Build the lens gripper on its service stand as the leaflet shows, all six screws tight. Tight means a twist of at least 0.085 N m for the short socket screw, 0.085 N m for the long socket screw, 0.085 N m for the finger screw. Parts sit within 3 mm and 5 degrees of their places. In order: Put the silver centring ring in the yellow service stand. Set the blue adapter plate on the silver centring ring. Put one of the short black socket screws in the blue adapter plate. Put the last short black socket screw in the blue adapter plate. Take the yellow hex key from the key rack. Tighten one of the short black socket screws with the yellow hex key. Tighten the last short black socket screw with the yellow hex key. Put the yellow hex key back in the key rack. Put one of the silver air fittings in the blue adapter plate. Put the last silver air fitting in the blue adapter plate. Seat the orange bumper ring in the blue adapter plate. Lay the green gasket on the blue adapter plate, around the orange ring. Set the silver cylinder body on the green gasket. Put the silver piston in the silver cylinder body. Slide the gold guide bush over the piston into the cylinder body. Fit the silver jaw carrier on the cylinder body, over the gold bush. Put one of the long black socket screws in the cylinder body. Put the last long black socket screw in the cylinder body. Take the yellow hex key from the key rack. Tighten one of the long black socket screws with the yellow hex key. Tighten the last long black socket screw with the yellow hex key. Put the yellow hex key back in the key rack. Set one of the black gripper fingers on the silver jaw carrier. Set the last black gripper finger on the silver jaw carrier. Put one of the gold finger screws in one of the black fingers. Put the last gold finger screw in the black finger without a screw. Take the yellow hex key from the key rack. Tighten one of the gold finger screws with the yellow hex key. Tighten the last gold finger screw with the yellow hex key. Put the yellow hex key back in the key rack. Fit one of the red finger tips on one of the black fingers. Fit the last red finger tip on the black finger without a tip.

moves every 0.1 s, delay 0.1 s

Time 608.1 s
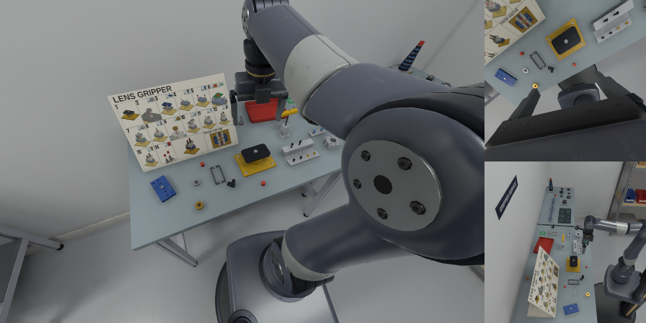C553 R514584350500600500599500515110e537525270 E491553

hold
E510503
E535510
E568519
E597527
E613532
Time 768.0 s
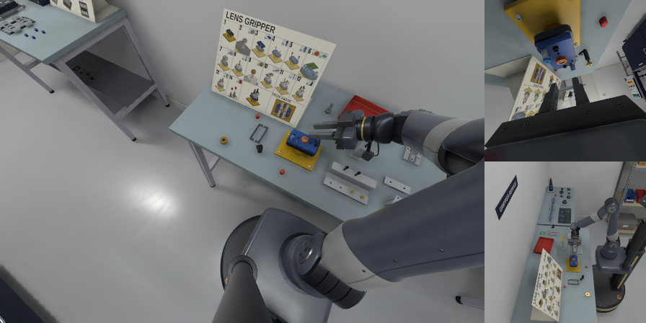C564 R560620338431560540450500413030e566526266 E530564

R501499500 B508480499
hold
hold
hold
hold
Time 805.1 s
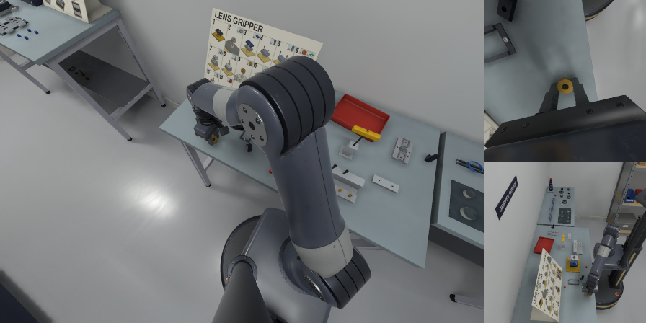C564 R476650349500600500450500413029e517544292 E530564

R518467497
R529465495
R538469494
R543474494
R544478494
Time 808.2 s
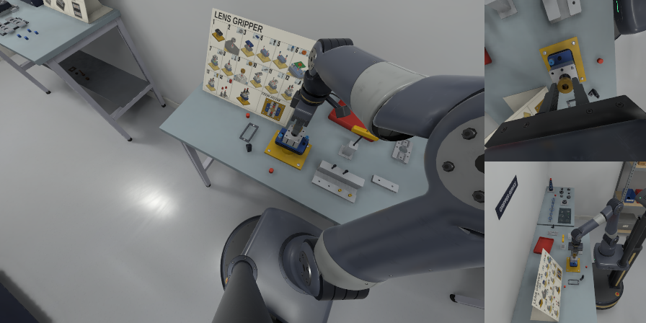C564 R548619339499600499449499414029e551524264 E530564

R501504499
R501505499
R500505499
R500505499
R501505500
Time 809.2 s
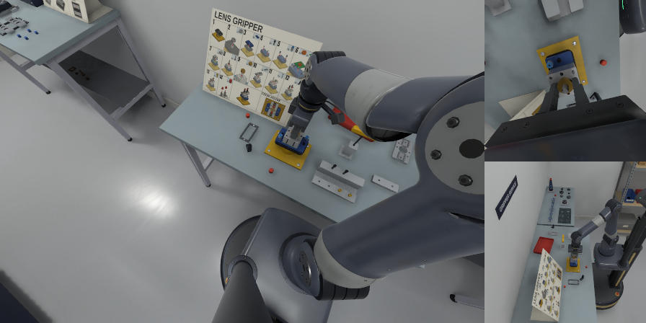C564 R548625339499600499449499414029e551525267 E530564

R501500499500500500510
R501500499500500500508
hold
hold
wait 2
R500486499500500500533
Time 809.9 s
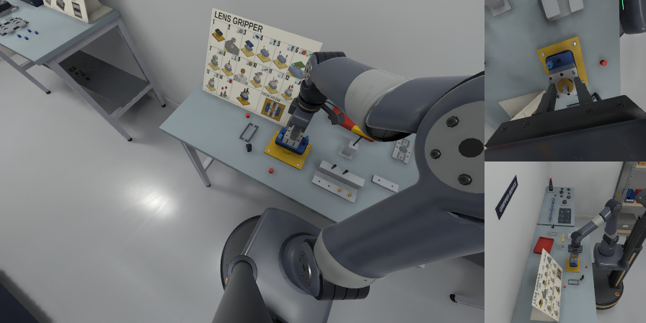C564 R548625339499600499449499414037e551525267 E530564

R504473500500498500500
R520472500500492500500
R538478499500486500500
R550486499500483500500
R555494499500482500500
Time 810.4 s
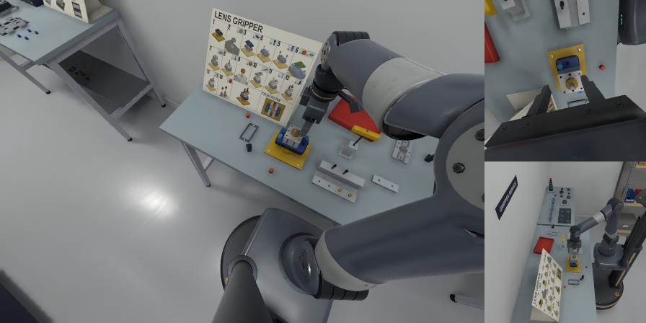C564 R557615339499600499459499409066e553524262 E530564

R557499499500481500500
R556500498500481499500
R555501498500482499500
R556501499500482499500
R556501499500481499500
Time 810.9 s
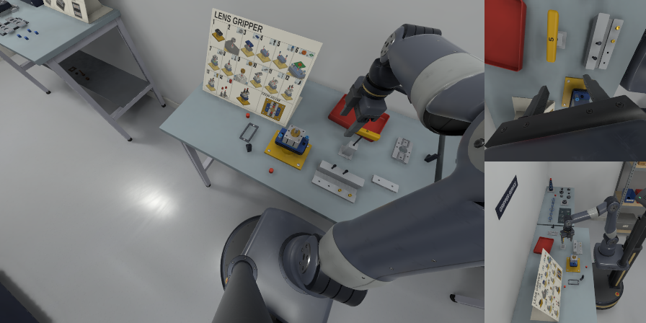C564 R587613339499600499493499400070e560525265 E530564

R556501499500481500500
R555501499500481500500
R556501499500481499500
R555501499501482499500
R556501499501482499500
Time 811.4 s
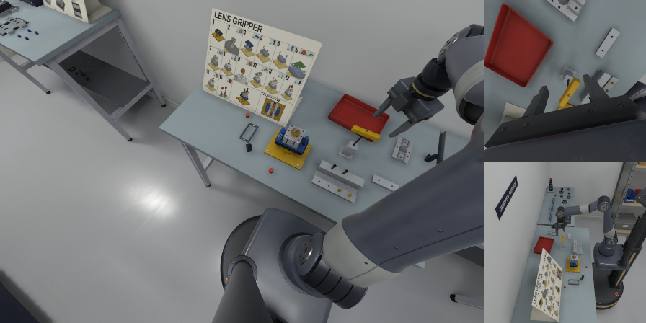C564 R617614339499600499529500404070e572529273 E530564

R556502499500481499500
R554505499500481500500
R550515499500481500500
R545525498500481499500
R535537499500482499500
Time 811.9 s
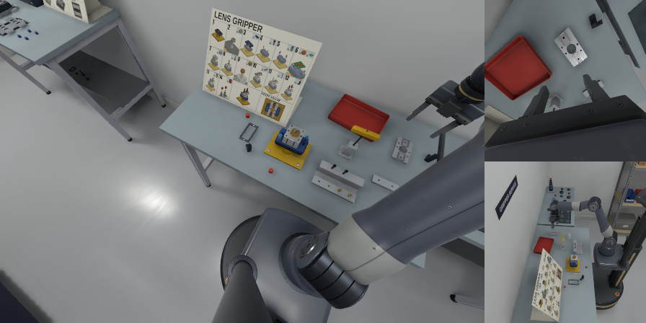C564 R646617338499600500560501420070e589539281 E530564

R524545499500482499500
R514549499500483500500
R506545499501486500500
R501529499501493499500
R500513499500498499500
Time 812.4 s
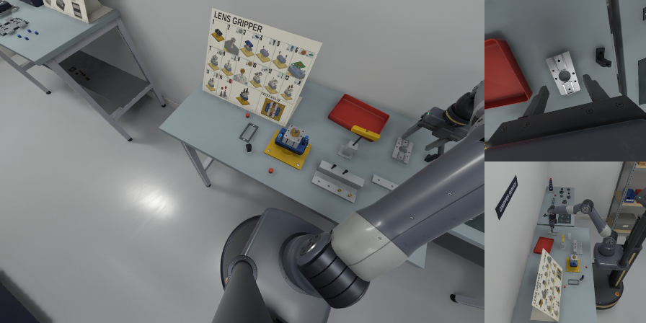C564 R659640338499600500582501443070e601550287 E530564

R499504499
hold
hold
hold
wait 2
R498499500
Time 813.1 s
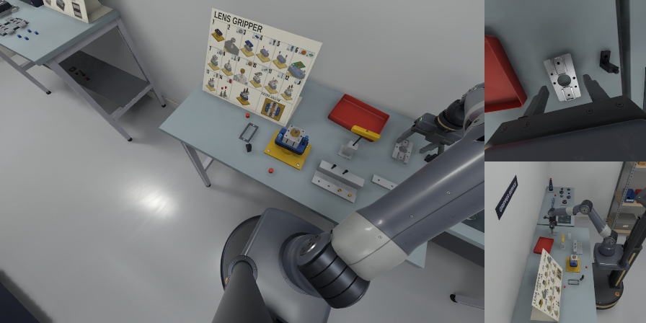C564 R659644338500600500583500445070e601551288 E530564

hold
R499499499
hold
hold
R498509499
R497518499
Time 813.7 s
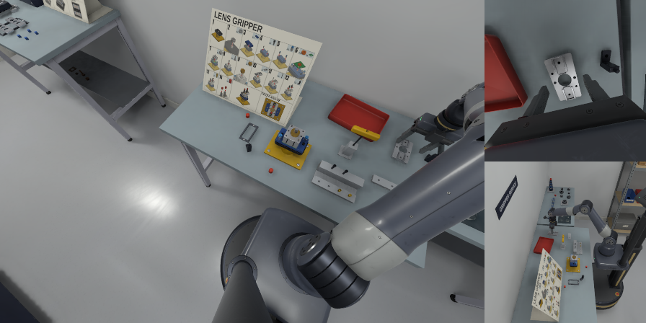C564 R659644338500600500583500445070e601550288 E530564

R498519499500501500500
R499513499
R500507499
hold
hold
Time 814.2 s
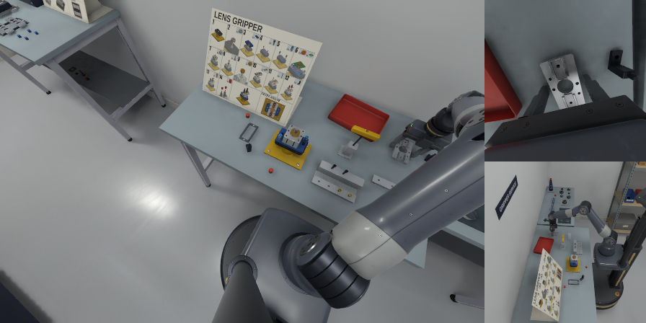C564 R658652338500600500583500444070e603553290 E530564

R499499499
R499499499500500500460
R499499500500500500460
R500499499501500500460
R500499499501500500460
R500498499500500500490
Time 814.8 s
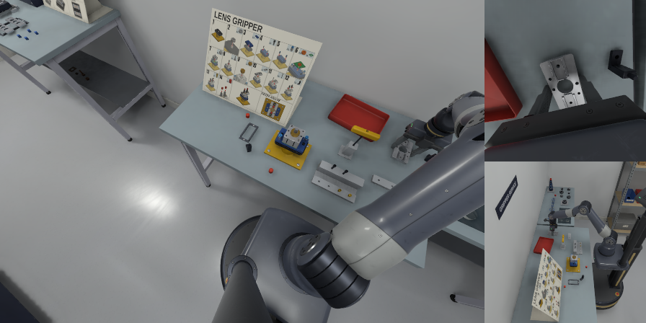C564 R658652338500600500583500444056e603553289 E530564

R499490500500500500490
R499478500500500500490
R499464499
R497453499500499500500
R492449500
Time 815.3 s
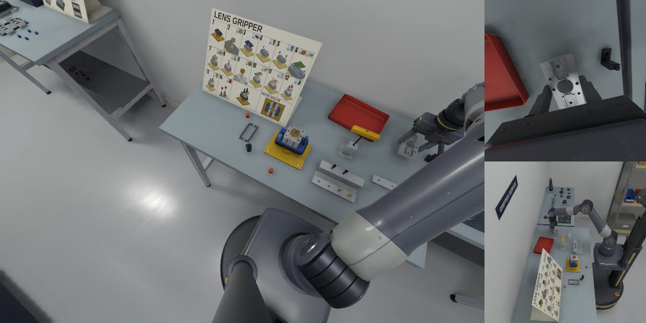C564 R658641338500600500583500444055e600550287 E530564

R486450500
R477454500500499500500
R468459499
R459470499
R453481500
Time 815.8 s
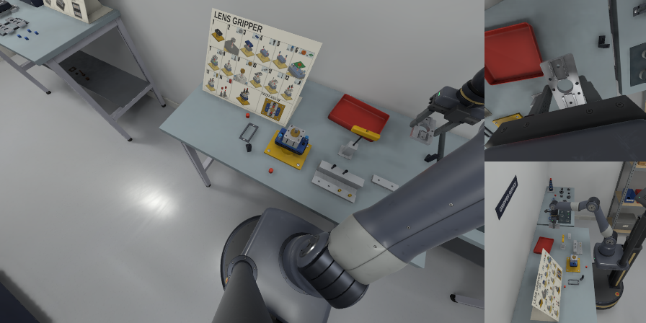C564 R646616338500600500584500445055e589539281 E530564

R449491500500499500500
R448496500
R447498500
R448498500500499501500
R448498500
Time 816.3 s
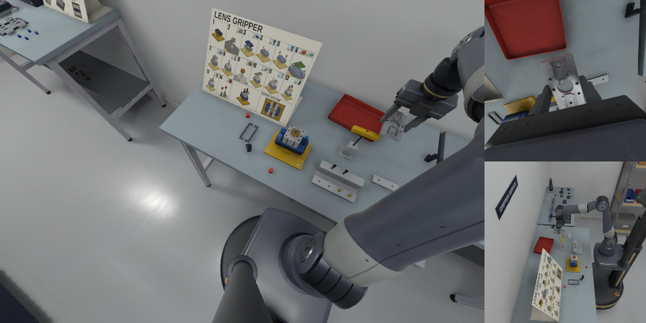C564 R618613339500600500584500446055e573530274 E530564

R448499500
R448499500500499500500
R448498499
R448498500500499501500
R448498500
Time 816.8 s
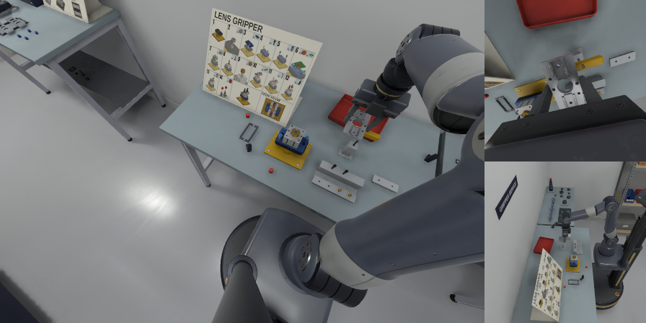C564 R589613339501600500585499448055e561525266 E530564

R448498500500499501500
R449499500
R448501500
R449503501500499500500
R455509500
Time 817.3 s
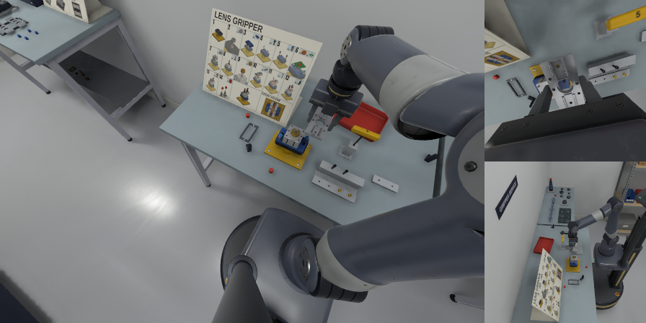C564 R561613339500600500586499449055e554524262 E530564

R464515500
R480516500
R494512500
R501507500
R501504499
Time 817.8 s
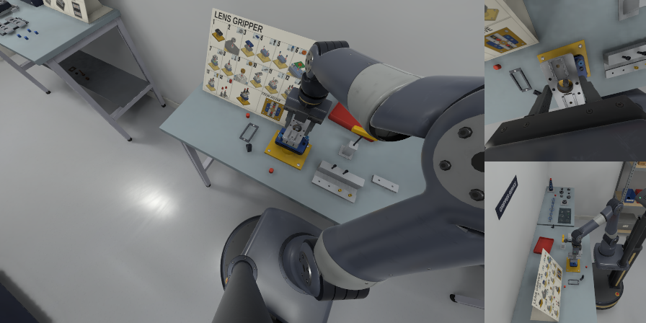C564 R548620339500600499586499449055e551524264 E530564

hold
hold
R501499500
hold
hold
hold
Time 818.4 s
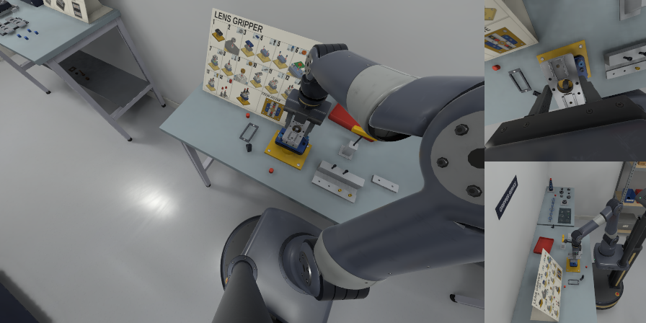C564 R548621339500600500586499449055e551524265 E530564

hold
hold
R502499499
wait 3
R500501499
R500503499
R500504499
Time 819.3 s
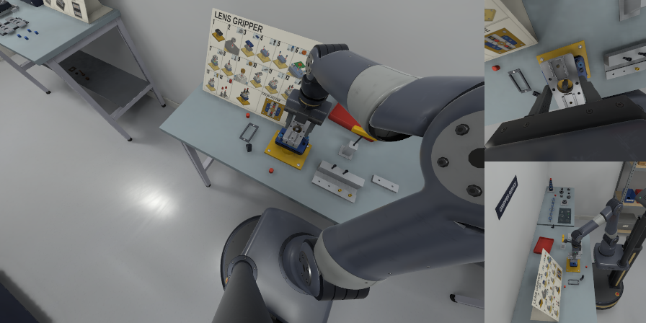C564 R548622339500600500586499449055e551524265 E530564

R501504499
R501505499
R500505499
R500504499
R501502499
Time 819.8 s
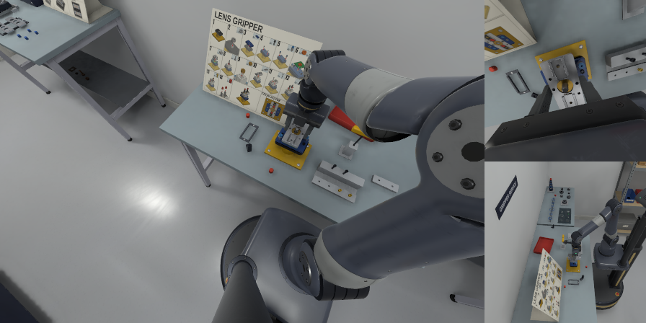C564 R548624339500600500586500449055e551525266 E530564

hold
hold
R501500500500500500510
R501501500500499500508
hold
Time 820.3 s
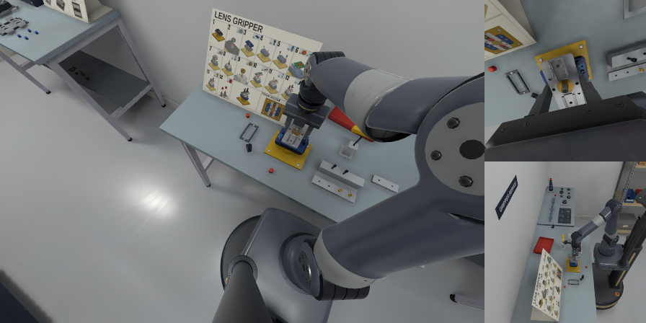C564 R548625339500600499586500449059e551525267 E530564

hold
R500499499
R500491499
R500478499
R508472494500496500500
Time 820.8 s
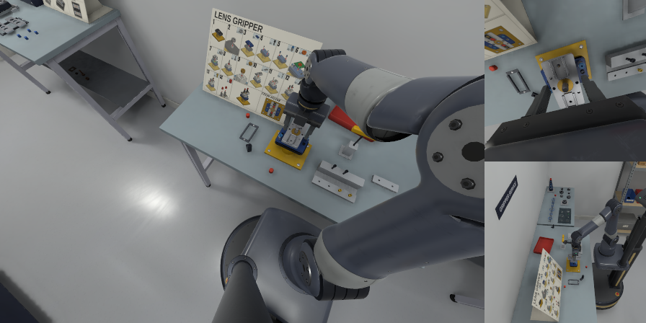C564 R548623339500600499587500450063e551525266 E530564

R519474487500488500500
R529486480500483500500
R535501475500481500500
R538511473500480499500
R537515474500480499500
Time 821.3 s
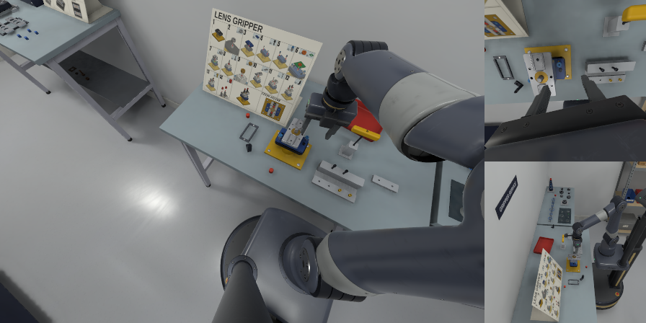C564 R561616330500600500597500475063e553523255 E530564

R536518475500480500500
R536521475500480500500
R532524478500482499500
R525526482500485499500
R516523489500489499500
